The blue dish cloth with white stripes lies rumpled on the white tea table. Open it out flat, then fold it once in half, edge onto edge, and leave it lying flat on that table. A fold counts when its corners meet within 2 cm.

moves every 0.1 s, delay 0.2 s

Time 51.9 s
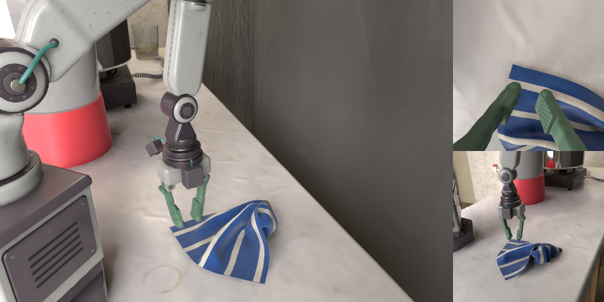C527 R480622407500600500586500552020

hold
hold
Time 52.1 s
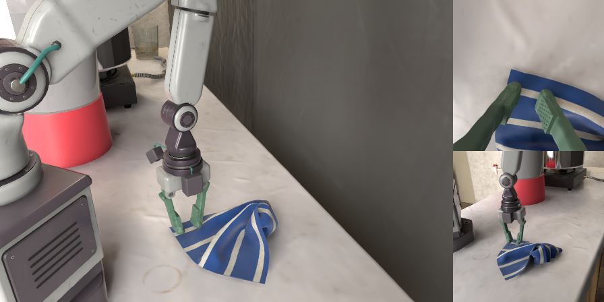C527 R480625407500600500586500552020

hold
R500501500
R500502500
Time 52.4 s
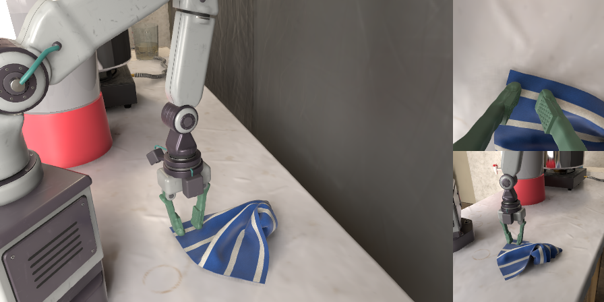C527 R480625407500600500586500552020

R500503500
R500500500
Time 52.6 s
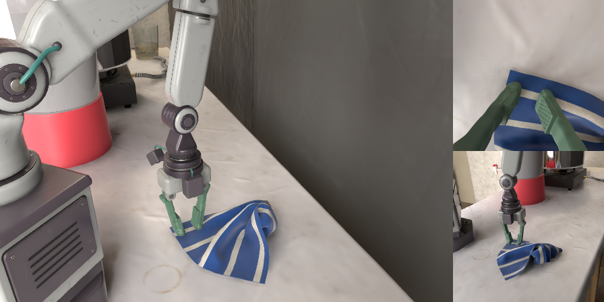C527 R480625407500600500586500552020

hold
hold
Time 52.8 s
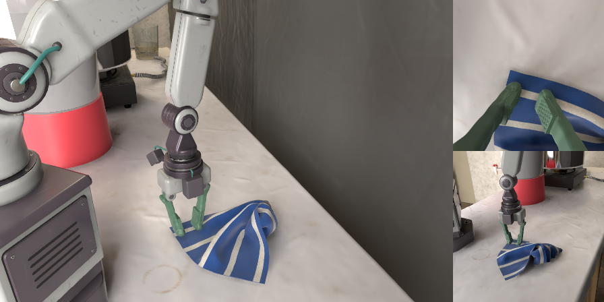C527 R480625407500600500586500552020

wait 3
R499501503
R497502507500501500500
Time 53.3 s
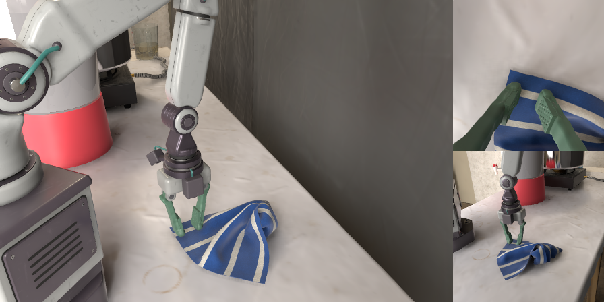C527 R480625407500600500586500552020

R492502519500506500500
R487502533500512500500
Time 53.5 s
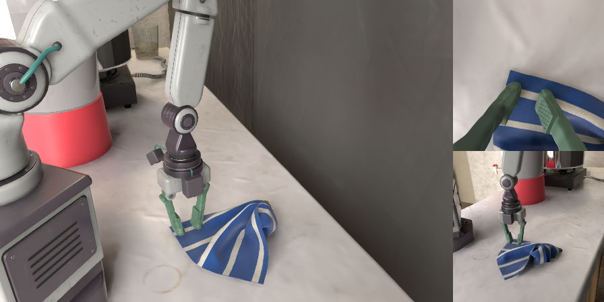C527 R479625409500600500586500551020

R484502544501516500500
R482501549501518500500
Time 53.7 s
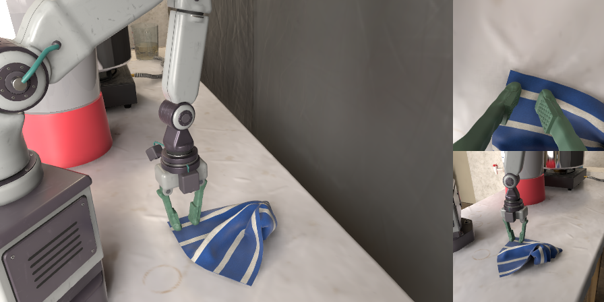C527 R477625415500600499590500544020

R479501551501519500500
R476501550500518500500
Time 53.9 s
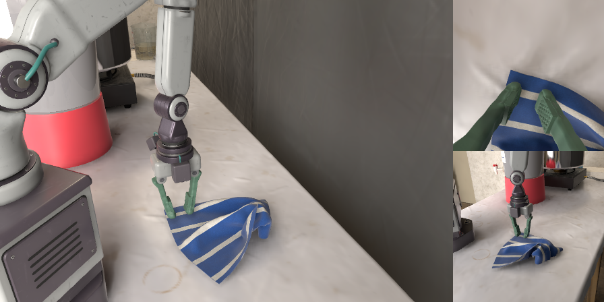C527 R473625426500600500595500532020

R471501547500513500500
R465501542501506500500
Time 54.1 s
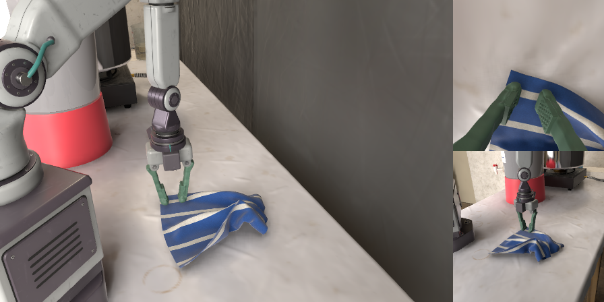C527 R467625436500600500598500519020

R458501535501500500500
R454501528500497500500
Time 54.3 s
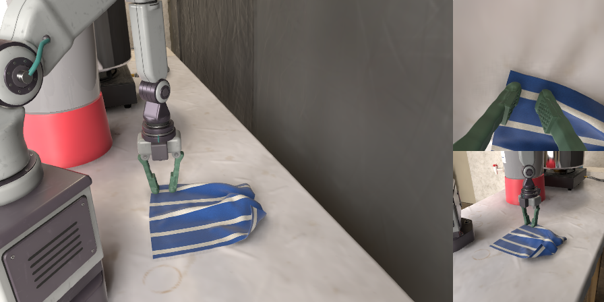C527 R460625445500600500599500514020

R455501519500495500500
R460501512500494500500
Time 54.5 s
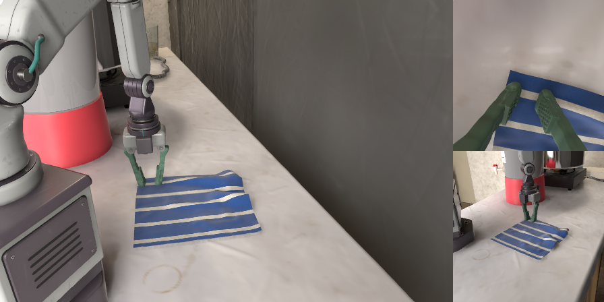C527 R450625451500600500599500516020

R476501505
R492501502
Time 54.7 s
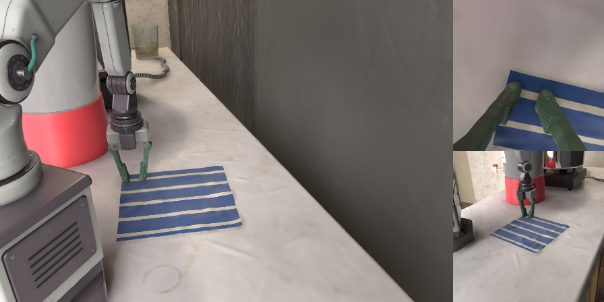C527 R441625454500600500598500520020

hold
hold
